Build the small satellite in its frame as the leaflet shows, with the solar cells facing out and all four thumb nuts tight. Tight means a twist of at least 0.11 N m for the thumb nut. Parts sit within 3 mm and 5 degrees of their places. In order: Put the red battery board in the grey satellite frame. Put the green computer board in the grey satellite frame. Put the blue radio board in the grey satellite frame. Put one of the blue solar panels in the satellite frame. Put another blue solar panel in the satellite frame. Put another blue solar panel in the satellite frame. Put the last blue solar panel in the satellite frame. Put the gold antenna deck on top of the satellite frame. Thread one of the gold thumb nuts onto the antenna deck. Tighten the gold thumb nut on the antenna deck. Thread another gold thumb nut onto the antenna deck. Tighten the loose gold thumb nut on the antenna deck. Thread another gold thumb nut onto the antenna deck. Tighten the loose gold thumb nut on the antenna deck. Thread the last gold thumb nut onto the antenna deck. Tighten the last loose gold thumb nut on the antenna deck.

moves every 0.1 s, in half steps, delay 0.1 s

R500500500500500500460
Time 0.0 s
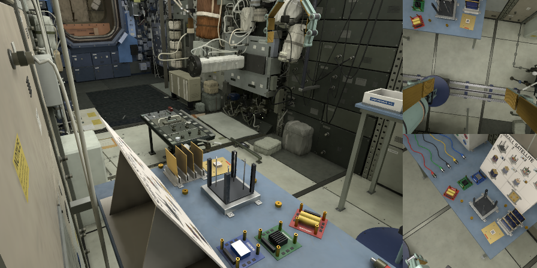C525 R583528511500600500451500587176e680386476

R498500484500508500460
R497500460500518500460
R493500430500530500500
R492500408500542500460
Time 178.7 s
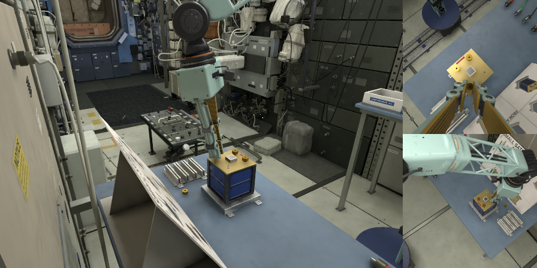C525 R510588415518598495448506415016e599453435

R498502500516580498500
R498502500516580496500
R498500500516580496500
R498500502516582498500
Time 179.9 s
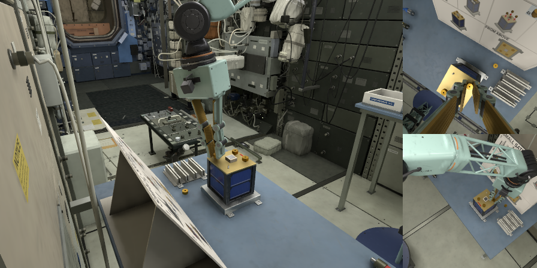C525 R510588415519598495432516571016e599453435

R500500500514580498500
R500500500514578498500
R498500500514576496500
R498500500516578496500
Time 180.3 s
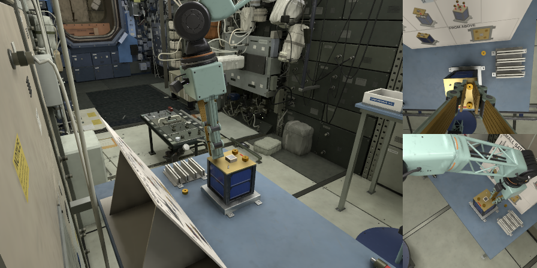C525 R510588415518598495485508599016e599453435

R498502500516580496500
R500502500514580496500
R500502500514580496500
R500500500514580496500
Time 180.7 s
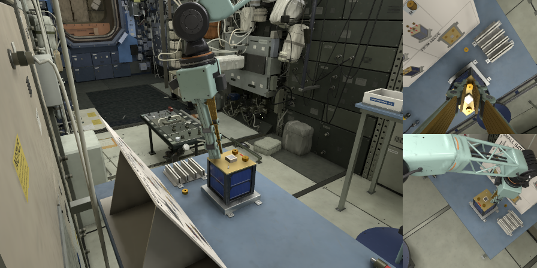C525 R510588415518598495545496589016e599453435

R500500500516580498500
R500500500516578496500
R500500500516576496500
R498500500513578494500
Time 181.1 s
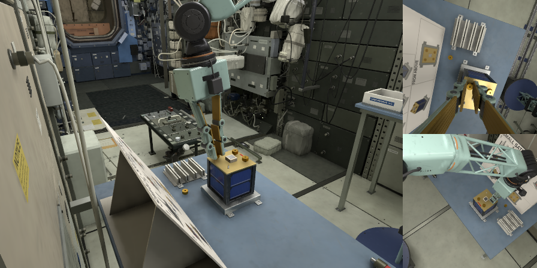C525 R510588415518598496590485540016e599453435

R500500500514580496500
R500500500514580496500
R500500500516580496500
R498500500516580496500
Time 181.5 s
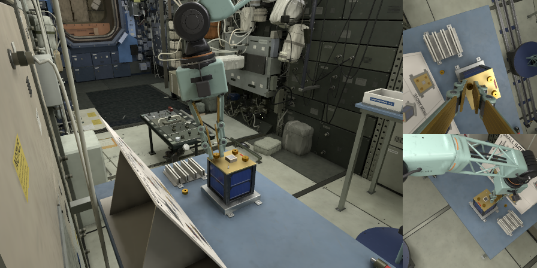C525 R510588415518598495597482487016e599453435

R498500498516578496500
R498500498514576496500
R498500500514578498500
R498500500514580498500
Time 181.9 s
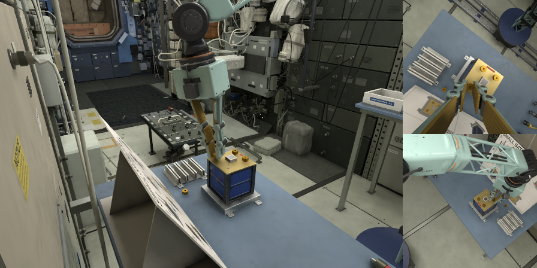C525 R510588415518598496572484432016e599453434

R498500500514580498500
R498502500514574496500
R498502500508546497500
R498502500502516500500
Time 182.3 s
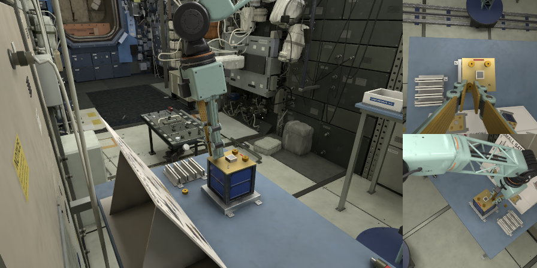C525 R510588415519598495528490405016e599453435

hold
hold
R498502500500500500510
R498502500500500500509
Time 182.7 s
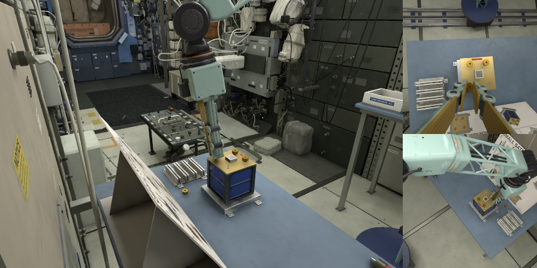C525 R510588415518598495527490404016e599453435

hold
hold
R500498500496480502500
R500498500490448503500
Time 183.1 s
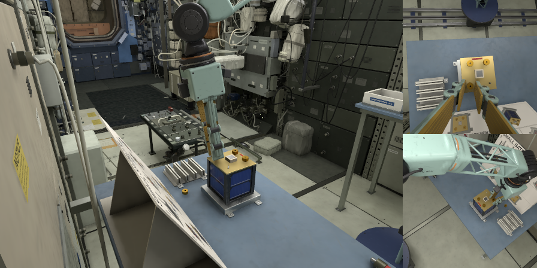C525 R509589415518598495533489406025e599453435

R500498500486426504500
R500500500486420504500
R500500500486420504500
R500500500486420504500
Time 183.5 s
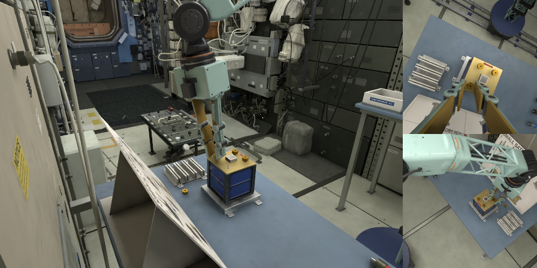C525 R510588415518598496579483442025e599453435

R500500500484420504500
R502500500484420504500
R500500502486420504500
R500500500486420504500
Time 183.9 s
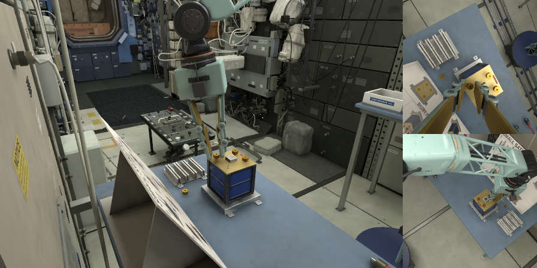C525 R510588415518598496598483509025e599452435

R500500500486422502500
R500500500486422502500
R498500500484420504500
R500500500484420504500
